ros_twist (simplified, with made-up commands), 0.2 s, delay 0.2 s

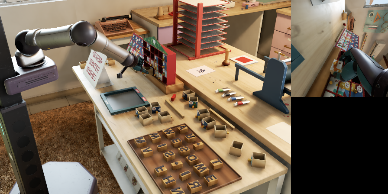R 625 -171 83, 74 -22 -64, 28 96 0, 25, tips 15 18 124, 15 73 125, 6 45 63, -10 42 56, -22 42 51. Base. Camera -401 -1379 788, 57 67 -49, 75 -66 -3

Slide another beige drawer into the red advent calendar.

twist: {linear: {x: 0.003, y: 0.001, z: -0.004}, angular: {x: -0.01, y: -0.04, z: 0.00}}
gripper: {position: 0.010}
thumb: {thumb_x: 0.000, thumb_y: 0.000, thumb_z: 0.000}
index: {index_x: 0.000, index_y: 0.000, index_z: 0.000}
middle: {middle_x: 0.000, middle_y: 0.000, middle_z: 0.000}
ring: {ring_x: 0.000, ring_y: 0.000, ring_z: 0.000}
little: {little_x: 0.000, little_y: 0.000, little_z: 0.000}
cmd_vel: {linear: {x: 0.000, y: 0.000}, angular: {z: 0.00}}
